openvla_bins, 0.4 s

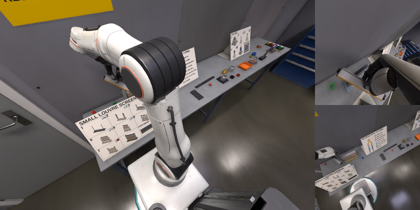R -253 -162 726, -6 69 72, 55 -58 60, 0, tips 21 58 176, 33 75 178, 9 78 177, -15 61 79, -31 60 72. Base. Head -34 52. Camera 778, 0 -62 -79

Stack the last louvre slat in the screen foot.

150 114 141 136 97 81 0 128 128 128 128 128 128 128 128 128 128 128 128 128 128 128 128 128 128 128 128
